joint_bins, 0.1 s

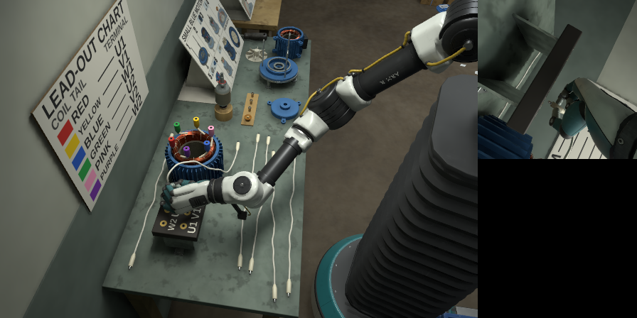R joints -3 39 62 -48 -49 25, 339 -711 132, -30 -92 -26, 95 -29 -7, 1, tips 19 35 106, 18 56 109, 7 45 62, -10 43 56, -22 42 51. Torso joints 458. Base. Camera 752 -300 911, -58 -28 -77, -44 90 0

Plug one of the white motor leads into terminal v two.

128 128 126 127 129 129 0 127 127 129 128 128 128 128 128 128 128 128 128 128 128 128 128 128 128 128
